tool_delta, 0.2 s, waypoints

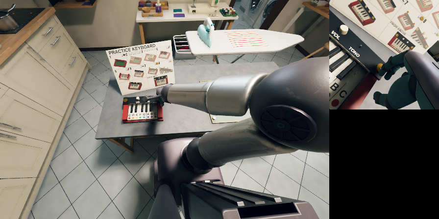R -21 558 378, -1 100 -1, -26 1 97, 32, tips 15 23 124, 23 70 125, 6 70 126, -10 40 66, -21 39 60. Base. Head -4 60. Camera 666, 0 87 50, 100 0 0

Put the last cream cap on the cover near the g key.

R428460500500500495499t500500500i501500500m500500500r500500500l500501499 B500500501
